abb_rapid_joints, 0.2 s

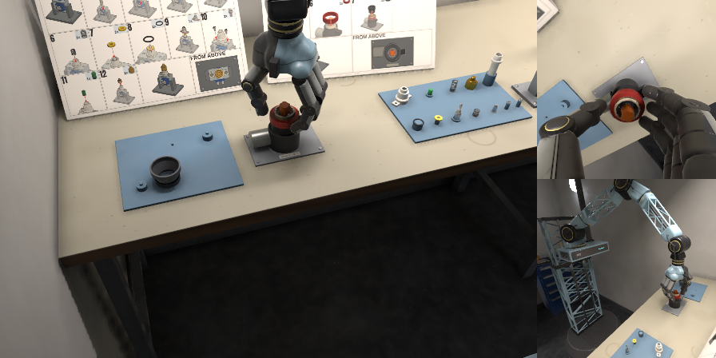R joints -27 57 -24 87 30 42 118, 798 147 89, 0 -1 -100, -61 -79 1, 67, tips 0 -46 176, 30 34 177, 0 45 178, -30 34 178. Torso joints 655. Base. Camera 87 403 693, 66 -21 -73, -30 -95 0
MoveAbsJ [-27.1,57.2,-23.8,86.9,29.6,42.3,118.2], vmax, fine, tool0;
g_MoveTo 67.0;
Set_thumb [0.0,-45.7,176.0];
Set_index [30.3,34.3,177.5];
Set_middle [0.0,44.6,178.4];
Set_ring [-30.3,34.2,177.5];
Set_torso [654.6];
Set_base [0.0,0.0,0.0];

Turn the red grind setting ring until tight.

MoveAbsJ [-23.3,56.1,-18.0,86.9,22.8,40.7,97.6], vmax, fine, tool0;
g_MoveTo 73.7;
Set_thumb [0.0,-49.3,176.0];
Set_index [30.3,45.3,178.4];
Set_middle [0.0,47.5,178.4];
Set_ring [-30.3,44.6,178.2];
Set_base [0.1,0.0,0.0];
